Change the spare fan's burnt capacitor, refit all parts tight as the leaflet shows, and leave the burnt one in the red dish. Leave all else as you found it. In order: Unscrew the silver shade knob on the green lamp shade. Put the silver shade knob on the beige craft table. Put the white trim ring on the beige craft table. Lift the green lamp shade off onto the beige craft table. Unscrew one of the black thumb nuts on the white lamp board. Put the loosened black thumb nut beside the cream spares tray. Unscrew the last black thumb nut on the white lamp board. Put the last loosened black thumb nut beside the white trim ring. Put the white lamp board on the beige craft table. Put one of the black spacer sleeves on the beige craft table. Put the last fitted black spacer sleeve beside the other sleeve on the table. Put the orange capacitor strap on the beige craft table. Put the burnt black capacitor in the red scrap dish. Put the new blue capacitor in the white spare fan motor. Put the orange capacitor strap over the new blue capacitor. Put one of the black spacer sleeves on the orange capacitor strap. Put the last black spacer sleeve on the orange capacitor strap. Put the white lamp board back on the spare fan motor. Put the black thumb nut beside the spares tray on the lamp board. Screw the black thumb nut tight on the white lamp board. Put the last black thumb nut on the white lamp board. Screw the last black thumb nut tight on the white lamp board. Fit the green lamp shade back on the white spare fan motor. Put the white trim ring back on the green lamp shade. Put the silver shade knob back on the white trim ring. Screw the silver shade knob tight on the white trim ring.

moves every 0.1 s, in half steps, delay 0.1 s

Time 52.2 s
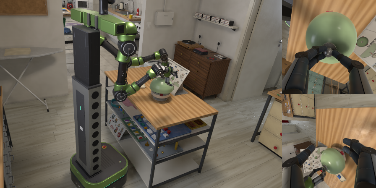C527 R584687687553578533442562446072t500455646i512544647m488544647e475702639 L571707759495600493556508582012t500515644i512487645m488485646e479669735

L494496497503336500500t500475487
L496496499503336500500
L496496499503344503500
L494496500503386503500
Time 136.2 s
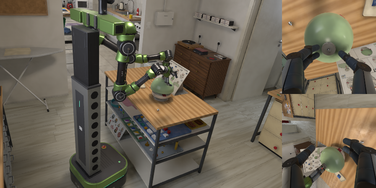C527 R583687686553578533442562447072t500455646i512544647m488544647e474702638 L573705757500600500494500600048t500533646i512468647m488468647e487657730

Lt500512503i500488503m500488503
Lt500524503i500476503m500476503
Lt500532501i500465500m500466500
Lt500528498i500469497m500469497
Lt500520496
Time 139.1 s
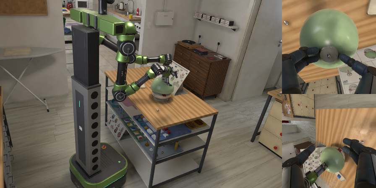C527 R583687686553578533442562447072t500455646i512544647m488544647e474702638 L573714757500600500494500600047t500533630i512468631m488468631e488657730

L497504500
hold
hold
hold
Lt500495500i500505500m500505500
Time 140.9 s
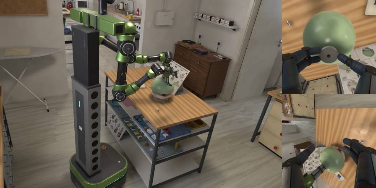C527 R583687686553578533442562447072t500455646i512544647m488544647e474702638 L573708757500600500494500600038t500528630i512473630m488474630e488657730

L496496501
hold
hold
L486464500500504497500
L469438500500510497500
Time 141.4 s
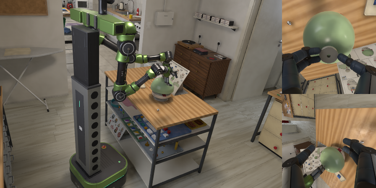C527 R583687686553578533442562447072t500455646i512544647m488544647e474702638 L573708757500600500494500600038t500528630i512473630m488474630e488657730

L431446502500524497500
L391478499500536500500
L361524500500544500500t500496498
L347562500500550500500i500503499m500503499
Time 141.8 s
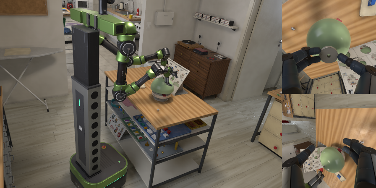C527 R583687685553578533442562447072t500455646i512544647m488544647e474702638 L566701757501600500504500600038t500528630i512473630m488474630e480667730

L349596502500550500500
L357620502500548500500
L368636502500544500500t500497499
L378644500500542500500
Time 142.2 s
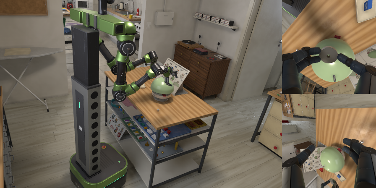C527 R583686686553578533442562447072t500455646i512544647m488544647e474702638 L543713757502600500531500595037t500528629i512473630m488474630e456688729

L391652499500538500500t500498500i500502500
L404658500500532500500
L428646502500524500500
L455624500
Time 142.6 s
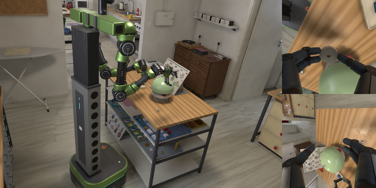C527 R583686686553578533442562447072t500455646i512544647m488544647e474702638 L525737758501600499550500586037t500528629i512473631m488474630e433699727

L480598500
L492580500i500502499
L494564500t500497499
L496548499m500502500
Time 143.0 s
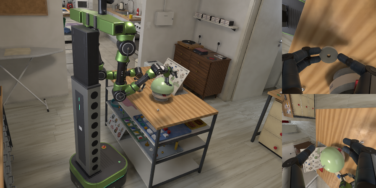C527 R583687686553578533442562447072t500455646i512544647m488544647e474702638 L520755758501600499556500583037t500528630i512474631m488474630e425701726

L499532499
L499520499
hold
hold
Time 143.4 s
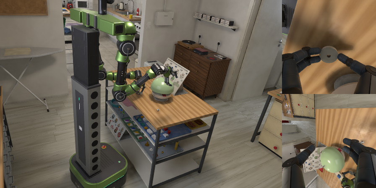C527 R583687686553578533442562447072t500455646i512544647m488544647e474702638 L520761758501600499555500583037t500528630i512474630m488474631e425701726

L497502500
hold
L497500500
hold
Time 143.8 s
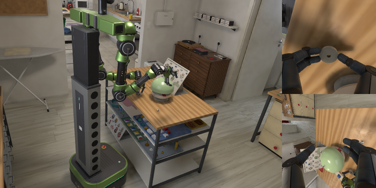C527 R583687686553578533442562447072t500455646i512544647m488544647e474702638 L520762758501600499555500583037t500528630i512474630m488474631e425701726

hold
hold
hold
L500498500
hold
hold
L499500499
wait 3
L496508501497500497500
L493518501
L493526501496500499500
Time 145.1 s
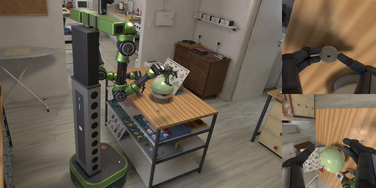C527 R583687686553578533442562447072t500455646i512544647m488544647e474702638 L520762758501600499556500583037t500528630i512474630m488474631e425701726

L496526501
L497522500499500499500
L497516500
L499510499
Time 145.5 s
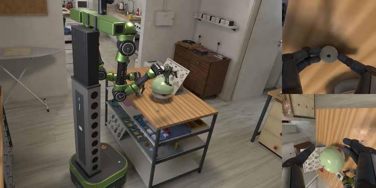C527 R583687686553578533442562447072t500455646i512544647m488544647e474702638 L520766758502600497556501583037t500528630i512474630m488474631e425701726

hold
hold
hold
L497500500
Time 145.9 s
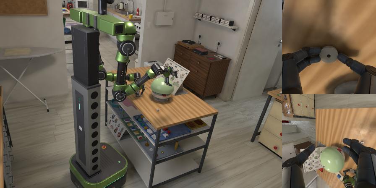C527 R583687686553578533442562447072t500455646i512544647m488544647e474702638 L520768758502600497555501583037t500528630i512474630m488474631e425701726

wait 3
R514520514497496506500 Lt500498499i500501500m500502499
R531544531496492513500 L499498499t500499500m500501500
R548564545494488520500 L499490499t500501500i500499500m500499500
R558574555494484523500 L500480500t500502500i500498500m500498500
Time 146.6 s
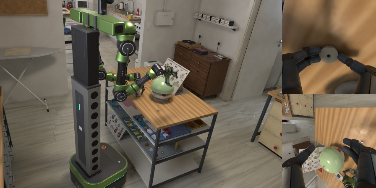C527 R584689687551580533441560445072t500455646i512544647m488544647e477702639 L519768758502600497555501583037t500528629i512473631m488474631e425701726

R560578562493482524500 L500458500t500504500i500496500m500496500
R560578568492480525500 L497438500t500504501i500496500m500496500
R558576572492480528500 L497420500t500503500m500496500
R557574576490478530500 L497410500i500498500
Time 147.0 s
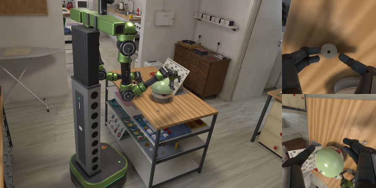C527 R594702697537587533440549438072t500455646i512544647m488544647e490702643 L520763758502600497555501583044t500532630i512470631m488470631e424701726

R554570579492476531500 L499406501499500499500
R550564581492476531500 L503400506496500496500
R545556579492476531500 L520392520491502489500
R537548579490476533500 L538382535487502482500
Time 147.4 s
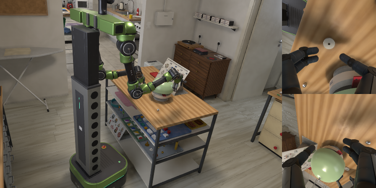C527 R603714709517593532441536428072t500455646i512544647m488544647e507699650 L520749758503600497555501583048t500533630i512468631m488468631e424701726

R530538578490476533500 L557376548482502473500
R523528576492476531500 L565380556477500466500
R516520572492476531500 L564402555477500466500
R510510569493476530500 L554430551480500469500
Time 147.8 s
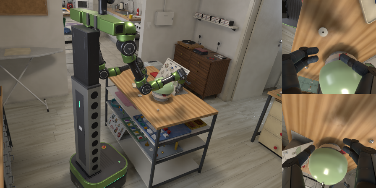C527 R608721721496596528446521419072t500455646i512544647m488544647e523691658 L528730764516598488556501583048t500533630i512468631m488468631e430699730

R502502564494476528500 L545454542484500473500
R494494559494478528500 L538468535486500477500
R490488552494480525500 L530476527490500482500
R487482550496480524500 L521482521491500486500
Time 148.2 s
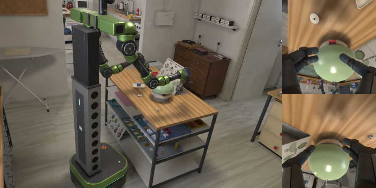C527 R609723732477595523454510412072t500455646i512544647m488544647e536681666 L537721771530593479556501583048t500533630i512468631m488468631e435697735

R485480544496482521500 L513488513
R483478537497484520500 L507492510497500494500
R486482523497490514500
R492488511
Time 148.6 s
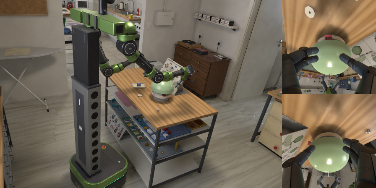C527 R607720739463591517463502407072t500455646i512544647m488544647e544671673 L540719774536590475556501583048t500533630i512468631m488468631e437696737

L499498499
hold
hold
L497498500
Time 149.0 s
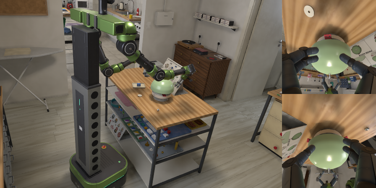C527 R606719740459590516465500406072t500455646i512544647m488544647e546669674 L540718774536590475556500583048t500533630i512468631m488468631e437696737

hold
hold
hold
R497498500
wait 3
Lt500502502i500498502m500498502
Lt500511510i500489510m500489510
Lt500526516i500474516m500474516
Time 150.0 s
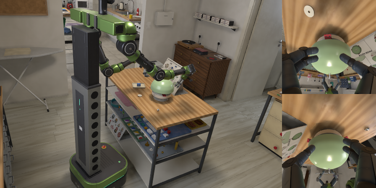C527 R606719740459590516465500406072t500455646i512544647m488544647e546668675 L540718774536590475556500583051t500535631i512467632m488467632e437696737

Lt500534513i500469513m500469513
Lt500529506i500474506m500475506
Lt500516501
Lt500507499i500491499m500491499
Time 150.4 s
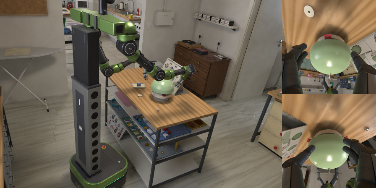C527 R606719740459590516465500406072t500455646i512544647m488544647e546669675 L540718774536590475556500583121t500571646i512433647m488433647e437696737

hold
hold
R490548501 L503548497t500492500i500510500m500510500
R482592504499498501500 L508594494t500487500i500513500m500513500
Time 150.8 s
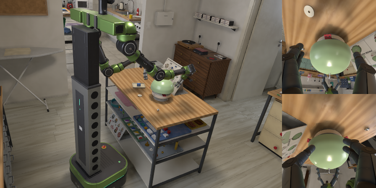C527 R606719740459590516465500406072t500455646i512544647m488544647e546669675 L541718774536590475556500583126t500574645i512427646m488427646e437696737

R475600506 L513604493t500488500i500512500m500512500
R476574507 L514578491t500489500i500511500m500511500
R480544506 L513544493t500488500i500512500m500512500
R482526504 L510526493t500488500i500512500m500512500
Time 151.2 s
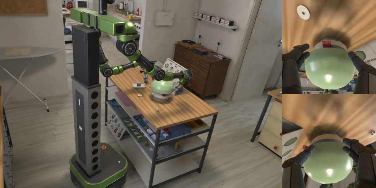C527 R604733742458590515466499406072t500455646i512544647m488544647e546668675 L543733773536590475557501582098t500559646i512444647m488443647e436697736

R486514503 L507516493t500489500i500510500m500510500
R489508503 L504510496t500496500i500505500m500505500
Lt500496500i500503500m500504500
R494502500 Lt500493500i500505500m500505500
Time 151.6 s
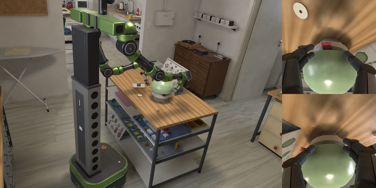C527 R602736742458590515466500406072t500455646i512544647m488544647e545669676 L544736772536590475557501583077t500548646i512454647m488454647e436697735

Lt500498500i500501500m500501500
Lt500494500i500505500m500505500
Lt500502500i500499500m500499500
hold
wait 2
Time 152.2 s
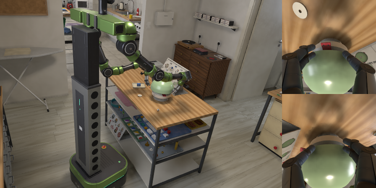C527 R602737742458590515466499406072t500455646i512544647m488544647e544670676 L544736773536590475556500583072t500545646i512456647m488456647e436697735

R490496501 L504500496
R486494503 L508500491
R482494504 L513498490
R480496506 L511498491
R482496507 L511498491
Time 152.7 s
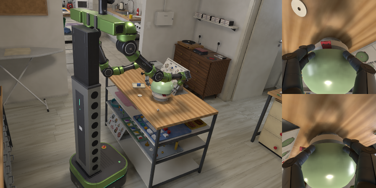C527 R600736743458590515466500406072t500455646i512544647m488544647e543671675 L546736772536590475557500582072t500546646i512456647m488456647e437697735

R480498509 L511498491
R480498509 L513498490t500499500
R477500509m500496500 L513496490
Rt500501500m500498500 Lt500497500i500502500m500504500
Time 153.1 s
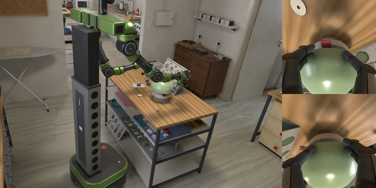C527 R599736743459590515466500406075t500454645i512544647m488550646e542672675 L547736771535590475556501583076t500547646i512456647m488452646e438696736

R480500509t500506500i500497500m500494501 Lt500493500i500505500m500507501
R482496507t500510499i500493499m500490500 L511490491
R482492507t500515499i500490499m500485500 L510486493m500509501
R480484506t500513499m500485500 L508478492
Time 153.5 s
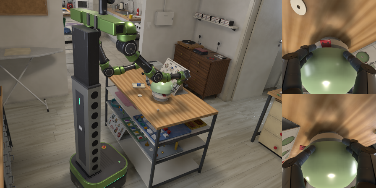C527 R599735744460590514466500406073t500456645i512540646m488553646e541673675 L547736771535590475556501583074t500546646i512460647m488449646e439696736

R480472506t500508500i500499501m500485501 L508466491m500510500
R480442506t500504500i500503501 L508436491
R480410506t500502500i500505500m500487500 L510404490
R482386507t500501500i500505500m500488501 L510380490
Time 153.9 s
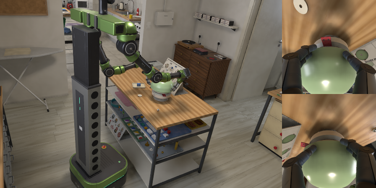C527 R599730744460590514466500406070t500458645i512537647m488554646e541674675 L547731771535590475557501582073t500545646i512461647m488448646e439696736

R480376506t500500501m500489501 L510368490t500497500
R482374507t500499500i500503500 L511364491t500498500i500499500m500510501
R477376506m500490501 L506366492t500499500i500498500m500509501
R455394503t500499500i500502500 L482386487i500497500
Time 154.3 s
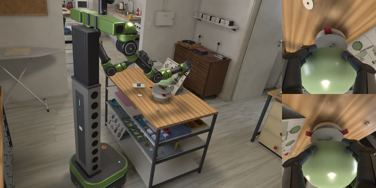C527 R599711743460591515466500406073t500457645i512541647m488553646e541673675 L547711771535590475557500582074t500545645i512461647m488447646e443694738

R426420500 L452414483t500499500m500508501
R409450497 L435446480t500498500i500499500m500510501
R407472497 L432470480t500496500i500502500m500511501
R414488499t500502500i500499500m500489500 L439486482t500495500
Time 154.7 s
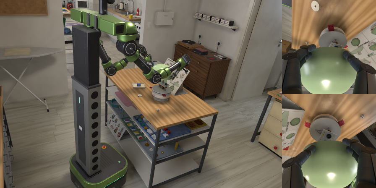C527 R591699742460590515466500406074t500456645i512543647m488553646e538676675 L540699770535590475557500582075t500546645i512458647m488447646e443694738

R425496502t500503500i500498500 L450494485
R439500502m500488500 L463496486
R452502503m500488501 L476498487
R462502504t500501500i500501500m500489501 L486496489
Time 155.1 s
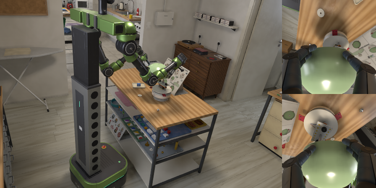C527 R582698741460590514466500406073t500457645i512541647m488553646e532681673 L531698769535590475557501582074t500545645i512460647m488447646e437696737

R469500506 L494498489t500496500
Rt500500501m500490501 L499496490t500497500
Ri500501500
Ri500501500 Lm500511501
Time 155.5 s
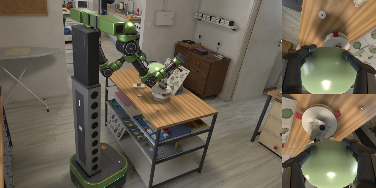C527 R580698741460590514466500406074t500457645i512542647m488554646e530682673 L528698769535590475557501582074t500545645i512460647m488447646e435697736

Rt500501500 Li500499500
Rt500504500i500498500m500487501
Rt500506500i500496500m500485501
hold
Ri500498500 B502505502
Rt500504500i500501500m500486501 Li500501500 B505514506
Rt500502500m500487501 Lt500496500 B509525511
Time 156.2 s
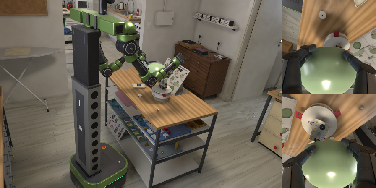C527 R579698742459590515466500406073t500457646i512539647m488555646e530682674 L528698769535590475557501582074t500545645i512460647m488447646e435697737

Rt500501500i500502500m500488501 B513534516
Ri500502500 B516543519
Rt500500499i500502500 B518551522
B520557525
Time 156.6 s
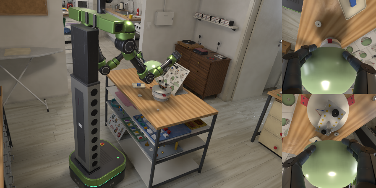C527 R571698761459590513470500404073t500457646i512541647m488554646e524682691 L518698787536590477553501585074t500545645i512460647m488447646e426697750

Rt500501500 Lt500497500i500499500 B521561528
Rt500502501 Lt500498500 B522563529
Ri500499500 B523564529
Rt500503500m500487500 B523564528
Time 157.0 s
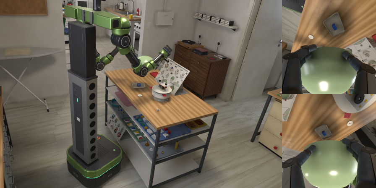C527 R551698797458590509478500402074t500456645i512542647m488554646e511682723 L497698818538590480546501589074t500545645i512460647m488447646e408697774

Lt500497500 B522562528
Rt500504500i500499500m500486500 Lt500496500i500501500 B520558526
Rm500487501 Lm500512501 B519553524
Rt500502500 B517546520
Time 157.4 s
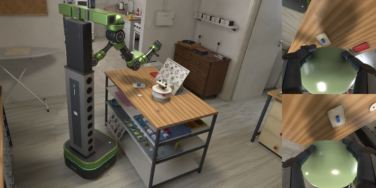C527 R529698833457590505486500401074t500456645i512541647m488554646e495682755 L473698849539590482539501592075t500545645i512460647m488447646e388697797

Ri500501500m500488501 B514537517
Rt500501500 B510528513
Ri500502500m500489501 L518496487t500497500m500511501 B506518508
Rt500500501 B503508503
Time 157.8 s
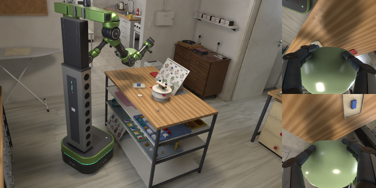C527 R512698854457590503492499400074t500456645i512541647m488554646e483682775 L456698868540590484534501594074t500545645i512460647m488447646e375697811

Li500499500
Rt500502500i500499500m500488501
Rt500505500i500497500m500486501
Rt500508499i500495499m500484500
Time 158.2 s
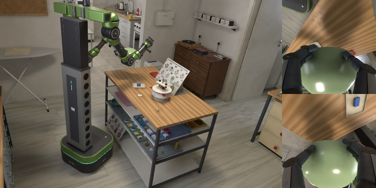C527 R512697856457590503492500400075t500456646i512542647m488554646e482682777 L455698869540590485533501594074t500545645i512460647m488447646e373697813

Rt500507500i500496500 Li500501500
Rt500505500i500499500m500485500 Lt500496500
Rt500503500i500502500m500486500
Rt500502500i500503500m500487501
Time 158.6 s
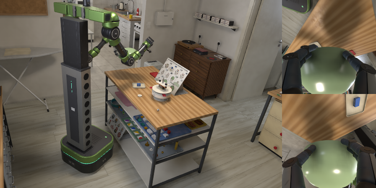C527 R511698856457590503492500400072t500457645i512538646m488555646e482682777 L454698869540590485534501594074t500545645i512460647m488447646e373697813

Rt500501500i500503500
Rm500488501 Lt500498500i500499500
Rt500500501i500502500
Rm500489501 Lm500510501
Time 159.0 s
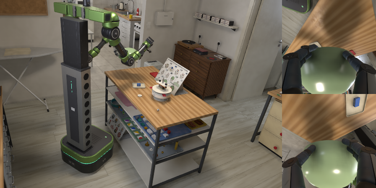C527 R512698856457590503492500400074t500456645i512541646m488555646e482682777 L455698869540590485533501594074t500545645i512460647m488447646e373697813

Rt500501500
R483516503t500503500i500499501m500487501 L510514494t500497500m500511500
R485552502t500507499i500496500m500485500 L510548494t500496500i500501500
R483586503t500506500 L510586494
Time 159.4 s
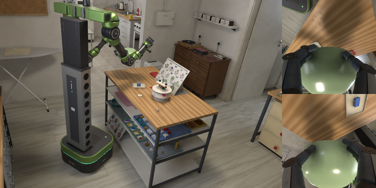C527 R511698856457590503492500400075t500456645i512542646m488554646e482682777 L455698869540590485533501594075t500545645i512460647m488447646e373697813

R483610503i500498500 L509608495
R481620504t500504500i500501500m500486501 L508618498t500497500i500499500m500511501
R481624504t500502500i500502500m500487501 L508620498t500498500
R481626504t500501500i500503500m500488501 L508620498t500499500m500510501
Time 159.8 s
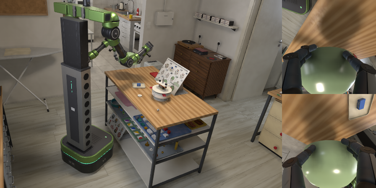C527 R511712856457590503492499400073t500457645i512539647m488555646e479685774 L455713869540590485533501594074t500545645i512460647m488447646e368699808

R481626504 L508620498i500499500
R481626504i500502500m500489501 L510620497
R481626504t500501500m500489501 L509622495t500497501m500510501
R481626504t500502500m500488501 L509622495i500501500m500511501
